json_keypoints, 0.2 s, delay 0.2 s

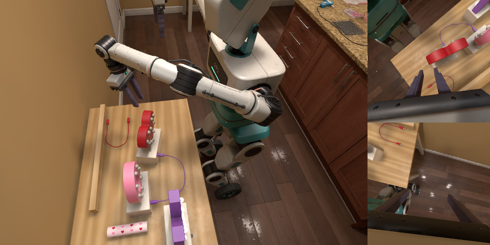R 313 -381 350, 0 0 -100, 0 -100 0, 128. L 483 -9 251, -23 11 -97, 60 80 -5, 35. Base. Camera 451 632 927, -15 -57 -80, -97 25 1
{"right": {"points": [313.0, -380.9, 470.2, 313.1, -307.0, 350.1, 313.0, -455.0, 350.3]}, "left": {"points": [510.8, -22.3, 367.4, 499.1, 12.7, 250.0, 466.5, -31.1, 252.9]}, "base": [0.0, 0.0, 0.000]}

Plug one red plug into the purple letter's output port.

{"right": {"points": [313.1, -381.0, 470.1, 313.1, -307.0, 350.1, 313.0, -455.0, 350.1]}, "left": {"points": [541.4, -38.4, 321.7, 512.5, -17.4, 204.0, 510.7, -71.9, 207.3]}, "base": [0.2, -0.1, 0.000]}
